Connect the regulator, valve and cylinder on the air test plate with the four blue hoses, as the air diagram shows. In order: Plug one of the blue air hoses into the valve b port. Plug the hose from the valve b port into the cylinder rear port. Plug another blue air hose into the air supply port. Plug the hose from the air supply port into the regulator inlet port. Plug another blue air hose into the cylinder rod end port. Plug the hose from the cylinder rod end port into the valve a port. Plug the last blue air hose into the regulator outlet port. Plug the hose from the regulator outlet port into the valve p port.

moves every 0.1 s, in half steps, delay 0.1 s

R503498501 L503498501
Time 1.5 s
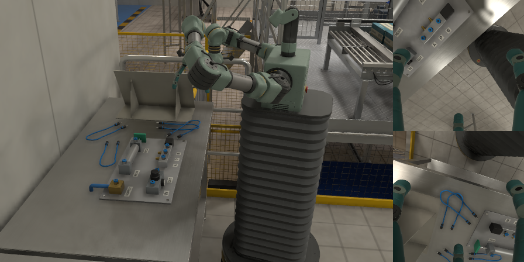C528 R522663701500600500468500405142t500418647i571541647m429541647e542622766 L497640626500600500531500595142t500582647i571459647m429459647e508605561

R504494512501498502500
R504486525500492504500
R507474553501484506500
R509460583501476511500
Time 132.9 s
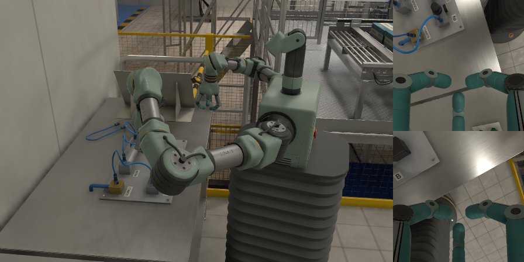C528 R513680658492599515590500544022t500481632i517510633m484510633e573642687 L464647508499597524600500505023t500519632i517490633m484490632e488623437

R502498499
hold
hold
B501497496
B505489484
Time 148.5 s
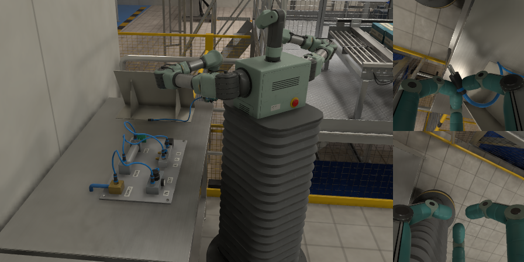C528 R607672755504599517597500478022t500481632i517510633m484510633e672634745 L518695714492599509431501428007t500514632i504491631m492491631e464648672

B483487567
B481486572
B480485577
B480483581
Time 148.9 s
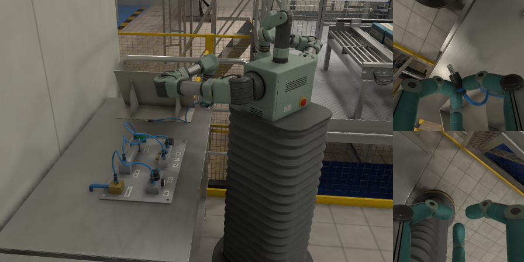C528 R588673754500599517600500500022t500481632i517510633m484510633e657634757 L511695695491599507449501414007t500514632i504491631m492491631e467648645

B480483582
B479483583
B479483583
L501498497 B479484582
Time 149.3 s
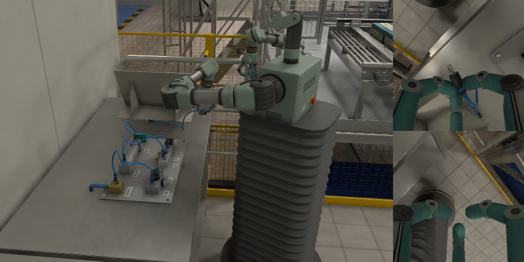C528 R572673750496599517598500521022t500481632i517510633m484510633e635634767 L508695675489599505468502405007t500514632i504491631m492491631e477648614

B480484579
B481485576
B482486572
B484487566
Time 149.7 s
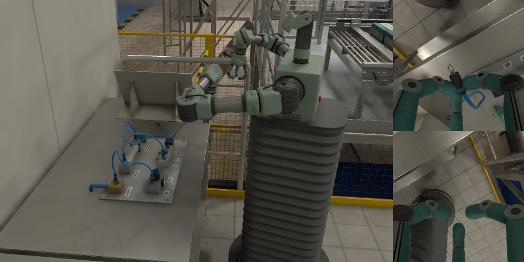C528 R554672740493599515590500543022t500481632i517510633m484510633e612634772 L510695653488599503491502400007t500514632i504491631m492491631e494648586

B485488559
B487490551
B489492544
B491493535
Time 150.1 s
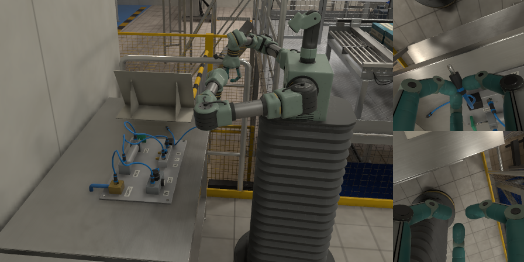C528 R542673730490599514580500560022t500481632i517510633m484510633e594634773 L516695636488599500510501401007t500514632i504491631m492491631e511648568

B493495526
B496497516
hold
hold
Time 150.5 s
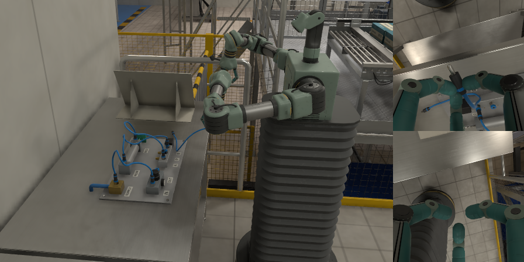C528 R538673726489599513576500565022t500481632i517510633m484510633e585634772 L518695630488599499517502401007t500514632i504491631m492491631e520648561

hold
hold
R504496498501502502500
hold
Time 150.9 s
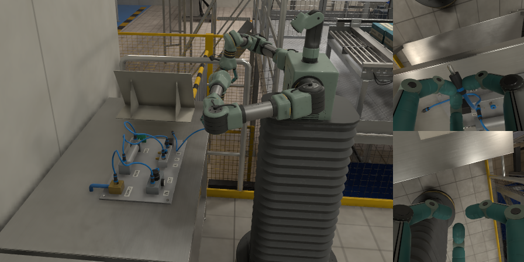C528 R538673726489599513576500565022t500481632i517510633m484510633e585634772 L518695630488599499517501401007t500514632i504491631m492491631e520648561

hold
hold
hold
hold
R507502483500502500500t500495501i504503500m495502500
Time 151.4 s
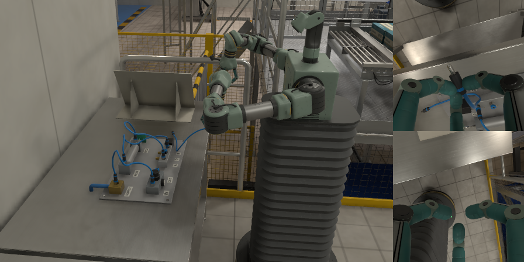C528 R538673726488598513577500564022t500481632i517510633m484510633e585634772 L518695630488599499517501401007t500514632i504491631m492491631e520648561

R514506466500504500500
R520516435503508501500t500495500m496502500
R522524412503512501500i502501500
R508534394503516501500
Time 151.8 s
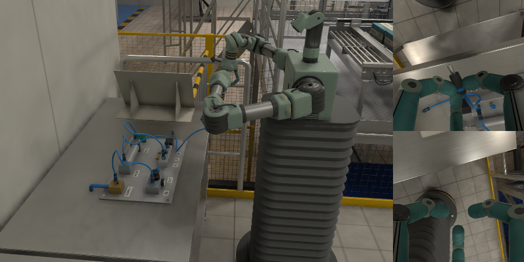C528 R540674721489598514578500562031t500477633i520512633m479512633e582633770 L518695630488599499517501401007t500514632i504491631m492491631e520648561

R485542388500518500500
R452548394500520500500
R423552405502520499500
R401554414503520501500
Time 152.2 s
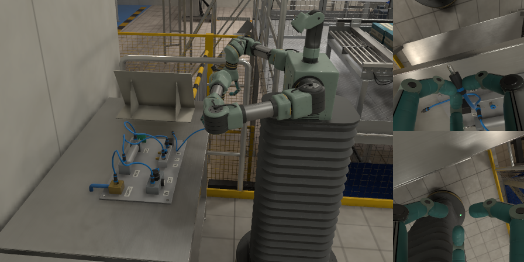C528 R539680705490598516583500555033t500476632i521512633m479512633e563633759 L518695630488599499517501401007t500514632i504491631m492491631e520648561

R391554417504518503500e410558400
R386554419502518504500e422560403
R383554423502518504500e432560400
R380550438502518504500e445558402
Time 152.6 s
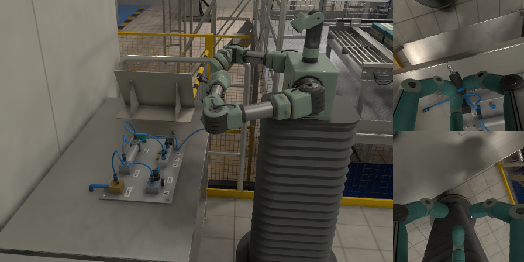C528 R518692687492598519590498543033t500476632i521512633m479512633e546640741 L518695630488599499517501401007t500514632i504491631m492491631e520648561

R373542455502518504500
R365536478502518504500
R362534495503518505500
R373538507503516505500
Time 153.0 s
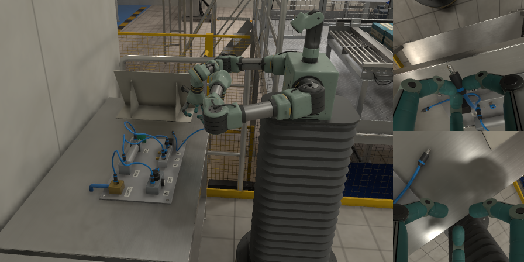C528 R495700678494597522595498532033t500476632i521512633m479512633e537649724 L518695630488599499517502401007t500514632i504491631m492491631e520648561

R391544512502512504500
R423552513502508504500
R453556509502506504500
R480550508
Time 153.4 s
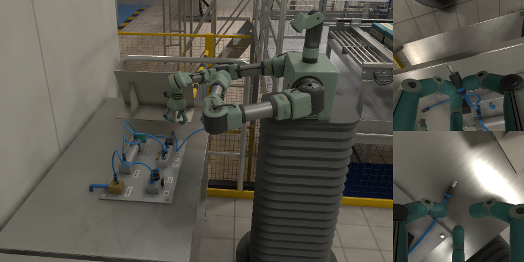C528 R475709679496597523597499523033t500476632i521512633m479512633e533656709 L518695630488599499517501401007t500514632i504491631m492491631e520648561

R494538505
R500520504
hold
hold
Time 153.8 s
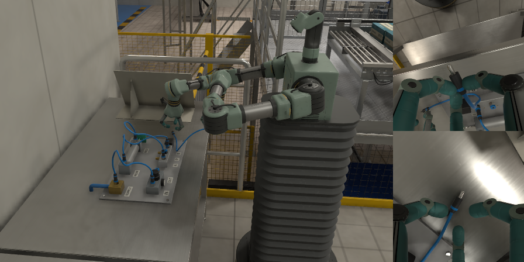C528 R471716680495597524598500522033t500476632i521512633m479512633e533661705 L518695630488599500517502401007t500514632i504491631m492491631e520648561

hold
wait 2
R505496502
R506496503
hold
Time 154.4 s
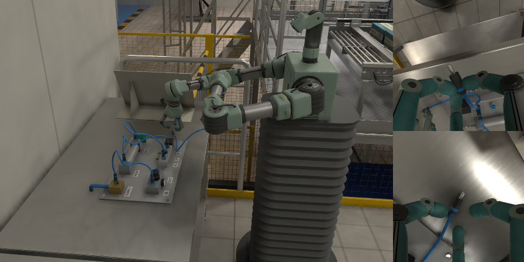C528 R471717680494597524597500522033t500476632i521512633m479512633e534661705 L518695630488599500517502401007t500514632i504491631m492491631e520648561

hold
hold
R504506500496500500500
R506516499492500497500
R507532501487502498500
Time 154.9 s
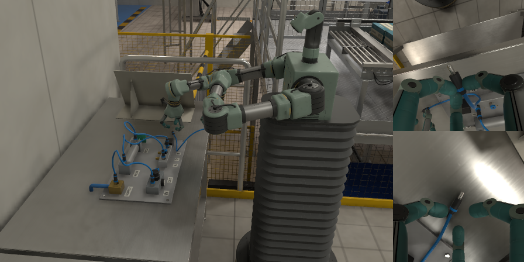C528 R472717680494597524597500522033t500476632i521512633m479512633e534662706 L518695630488599500517502401007t500514632i504491631m492491631e520648561

R507540501487502498500
R505540502490502498500
R504532500
R504520498
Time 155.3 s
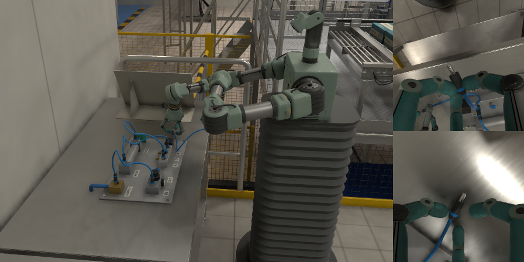C528 R472724680496599517598500521033t500476632i521512633m479512633e535666707 L518695630488599500517502401007t500514632i504491631m492491631e520648561

R504512498
hold
hold
Rm498500502
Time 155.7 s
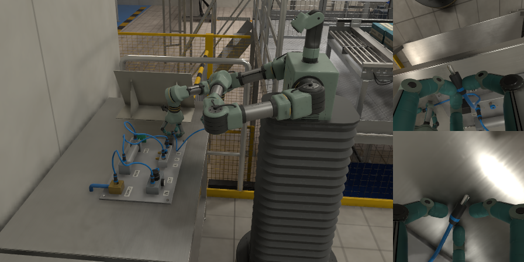C528 R472727680496599516598500521032t500476632i521512633m480512631e536667706 L518695629488599500517502401007t500514632i504491631m492491631e520648561

hold
Rm497500502
R504502503t500505500i496498500m501498502
R502502504i495497500m502498502
R501502506t500505500
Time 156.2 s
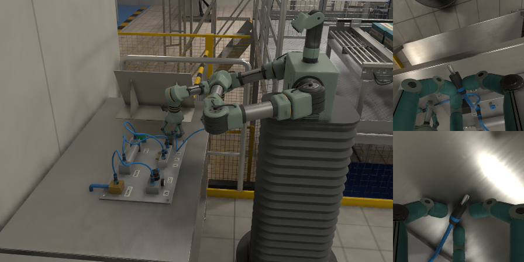C528 R472727680496599515598500521031t500476632i521512633m481512631e536667706 L518695630488599500517502401007t500514632i504491631m492491631e520648561

R501504506t500504500i495497499m503498501
Rt500503500i495497499m503498501
Rt500503500
R504504503t500499500i501500500m502499502
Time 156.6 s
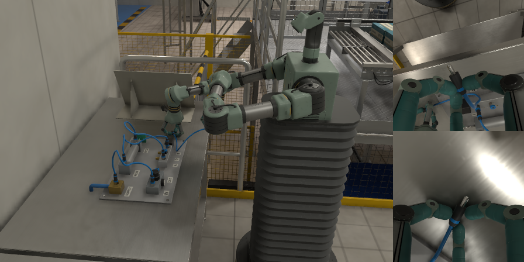C528 R472727680496599515598500521019t500482633i515509632m485509631e536667706 L518695629488599500517502401007t500514632i504491631m492491631e520648561

Rt500501499i498498499m500500501
Rt500505497i493495495m505497498
Rt500509494i487492491m509494494
Rt500510494i487492490m510494493
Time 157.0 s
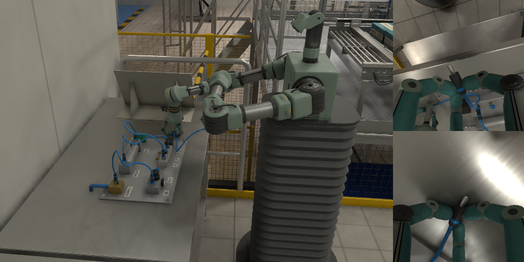C528 R472727680496599515598500521016t500482632i513508632m487508630e536667706 L518695629488599500517502401007t500514632i504491631m492491631e520648561

R504502503t500510495i489492492m510493494
Rt500510495
hold
hold
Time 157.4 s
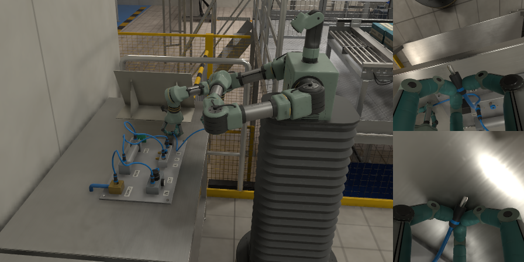C528 R472728680496599515598500521010t500484631i506508629m491508629e536667706 L518695630488599500517502401007t500514632i504491631m492491631e520648561

hold
R504492503t500516490i486488486m514489487 L495486496496498505500
R505478502t500522484i480484476m521485477 L489472488492494511500
R504456498501506506500m521485477 L476448476486488521500
R503432494500516513500t500520486i483485480m519486481 L464430465480482531500
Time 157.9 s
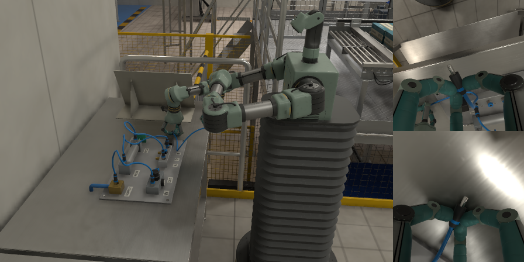C528 R472727680497599516598500521008t500484631i505508629m492508629e536667706 L517693629486599497518500402007t500514632i504491631m492491631e519645562

R503416485500534527500t500517490i486486485m515488487 L449422450473478539500
R504406478500548538500 L436424438471474544500t500480486i483517479m519515480e505400502
R503400471495562550500t500518488i485485483m516487484 L421442426471474549500m519515481
R503400467490568559500t500520485i483484478m519485480 L412462417472476551500m519515480
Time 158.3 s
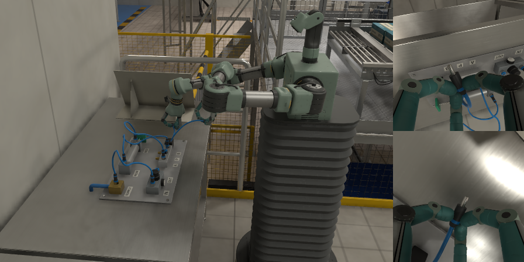C528 R472714678485597518599514504008t500485631i505508630m492508629e535662712 L508681620466592480531491405007t500514632i504491631m492491631e519626562

R502398465481572564500t500522483i481483475m521484477 L404482410473476552500t500481487i484516481m518515482
R501400463475572565500t500523482i480482473m522483475e497476508 L399494406476478553500t500479484i482517477m520516478e507496478
R501402463469570566500e496482502 L397502405478480554500t500477482i479518473m523517475e503514476
R502404461464566566500 L397506407477482555500t500475479i478519469m524518471e501520477
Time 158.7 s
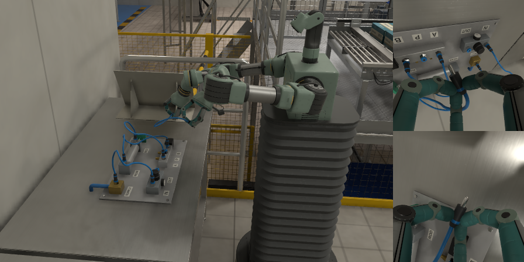C528 R471698673461590521584544467008t500485631i505508630m492508629e535656717 L492676606447576462547489412007t500514633i504491631m492491631e521619559

R502416456458560567500 L400518408478484557500t500475480e498540483
R500432448454556567500 L405532412479484558500i478520470e494562489
R497456438447552568500 L416550422481488555500t500476480e494590488
R493474427446548569500e498524470 L430564435483490549500e494604497
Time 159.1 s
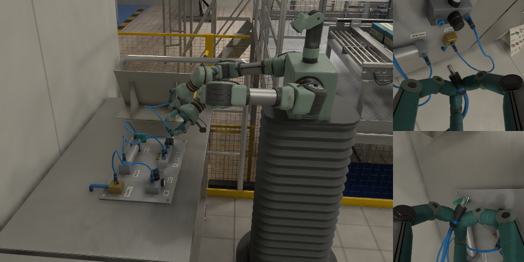C528 R470680665433570523535557426008t500485631i505508630m492508629e534655715 L471678587429544445560497420007t500513632i504491631m492491631e521624556

R493484418441542569500e502568429 L450572452486494539500e498608501
R494488415438538568500t500521484i481483476m520484478e507582422 L470578468491496527500
R496490419437530562500t500518487i484484481m517486483e510580425 L487572484496500513500
R495484430442522557500t500520486i483484479m518485481e509546439 L497560495
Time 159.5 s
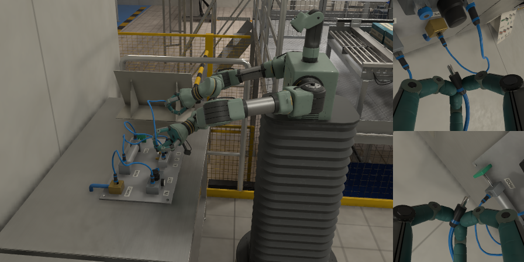C528 R467676653416549523496537407007t500485631i505508630m492508629e534665703 L460688577425522438564505424007t500513632i504491631m492491631e521641555

R497486447454514546500t500522483i481482475m520484477e506528456 L504544503t500477482i479519472m523518474
R499490464467508533500t500523482i480482473m521483475 L505530504t500480485i482517478m520516479
R501494481t500521483i481482475m520484477 L505514504500500500500t500482487i484516481m518515482
Rt500520487i483485481m518486482
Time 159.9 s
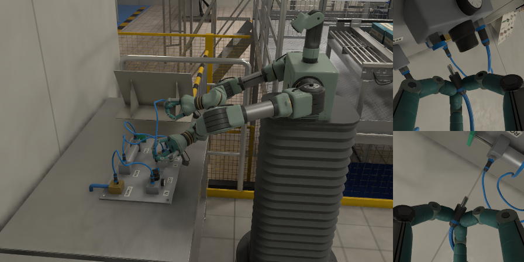C528 R466674640407528523476500403008t500485631i505508630m492508629e536672694 L458698576424518438564507423007t500513632i504491631m492491631e521648557

R502498499499500503500t500518489i485486484m516487485
Ri485486483
Rt500518488i484485483m517487484
R504496503
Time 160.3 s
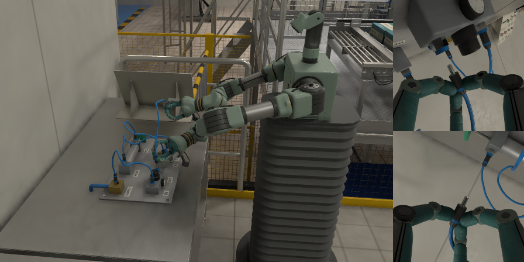C528 R465674639405524522476494403008t500485632i504508630m492508630e536673693 L458700576424518438564507424007t500514632i504491631m492491631e521648558

hold
L505496504
R503496505
hold
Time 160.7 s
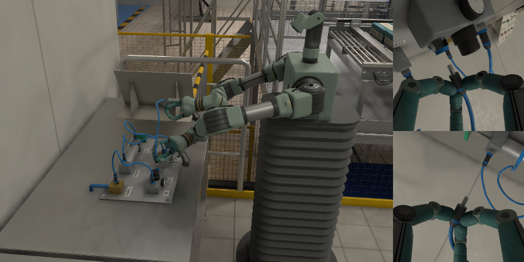C528 R465674639405524522476494403008t500485632i504508631m492508630e536673693 L459700576424518438564507424007t500514632i504491631m492491631e521648558

L505496502
hold
L505496502
hold
L504498503
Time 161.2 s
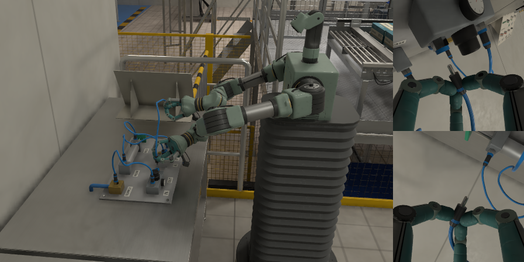C528 R465673639405524522476494403008t500485632i504508631m492508630e536673693 L459700576424518438564507424007t500514632i504491631m492491631e521649558

L504502500
L504508500
L504514500497500499500
L504518500
L504518500
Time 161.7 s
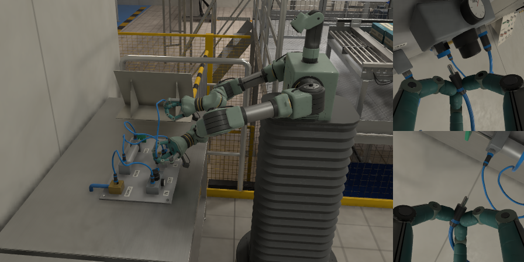C528 R465673639405524522476494403008t500485632i504508631m492508630e536673693 L459702576424518438564507424007t500514632i504491631m492491631e521650558

L504516500
L504512503
L504506503
Lt500480486i483517479m520515480
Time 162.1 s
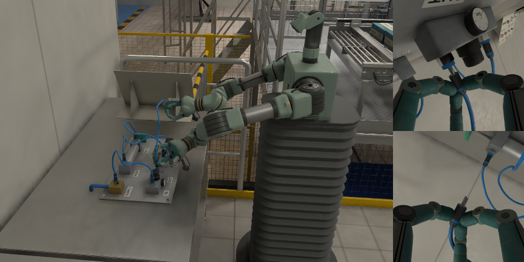C528 R465673639405524522476494403008t500485632i504508631m492508630e536673693 L459705576424518438564506423007t500514632i504491631m492491631e521652559

R503498501 L505502502t500478483i481518475m522517476
Lt500476481i479519471m524518473
Lt500475479i478520469m525519471
Lt500476480
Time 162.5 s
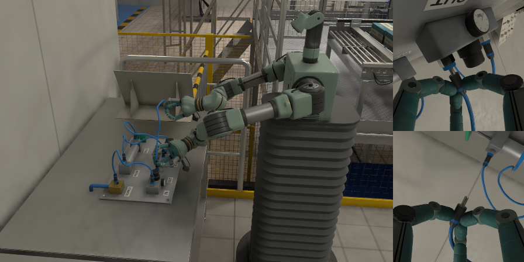C528 R465674639405524522476494403008t500485632i504508631m492508630e536673693 L459705576424518438564506423007t500514632i503491631m492491631e521652559

L505506502
L505512502
L505520502
L505526502
L505526502
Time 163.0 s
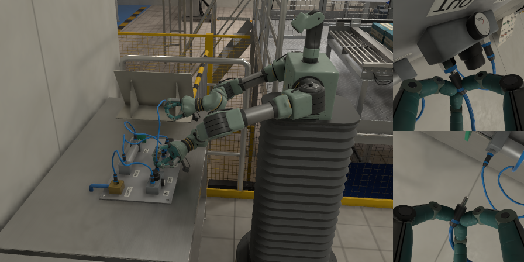C528 R465673639405524522476494403008t500485632i504508631m492508630e536673693 L459706576424517438564506423007t500514632i503491631m492491631e521653559

L505526502
L505526502
hold
L505514502
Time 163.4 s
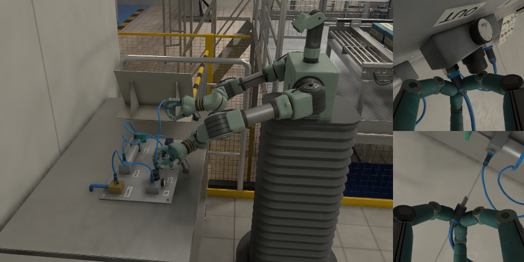C528 R466673639405523522476494403008t500485632i504508631m492508630e536672693 L459708576424517438564506423007t500514632i503491631m491491631e521655560

L505506502
L505500502
L505494502
L505490502
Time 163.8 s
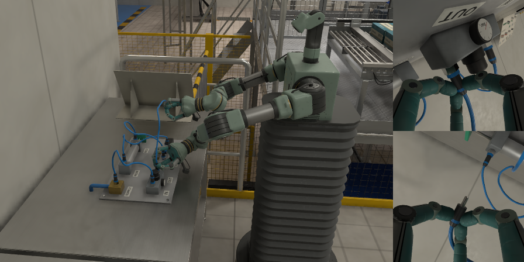C528 R465674639405524522476494403008t500485632i504508631m492508630e536672693 L459708576424518438564505423007t500514632i503491632m492491631e521655560

L505488502
L505490502501500502500
L505494502t500477482i479519473m523517474
L505496502t500475479i477520468m525518470e497498511
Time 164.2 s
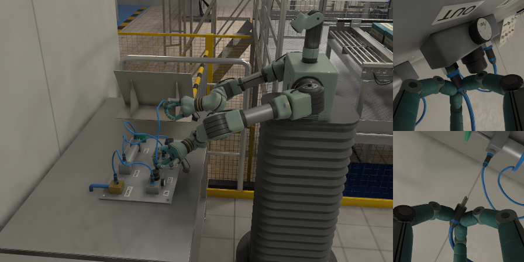C528 R465674639405524522476494403008t500485632i504508631m492508630e536673693 L459708576424519438564506423007t500514632i503491632m492491631e521654559

hold
hold
hold
R504496503 Lt500475480i477519469m525518471
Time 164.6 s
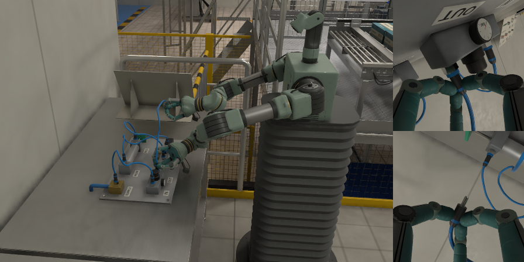C528 R465674639405524522476494403008t500485632i504508631m492508630e536673693 L459708576424518438564506423007t500513633i503491632m492491631e521654559

R505494504 Lt500481486i483516478m519514480
R504492507 Lt500494495i498507493m505506494
R504490512 Lt500504499i511500500m493499500
R505488513 L506494503t500506500i514498501m491498501
R505488513 L511492508t500505500i514499501m490498502
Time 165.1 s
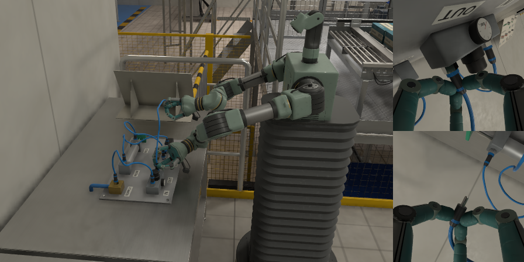C528 R465673640405524522476494403008t500485632i504508631m492508630e536673694 L459708576424518438564506423008t500514633i504491632m492491631e521654559

R505486513 L522486516t500504500i511499501m492499502
R505486513 L532480522t500501500i504500500m498500501
R503486514 L546466519t500499500i499501500
R503488514 L556454507e497472490
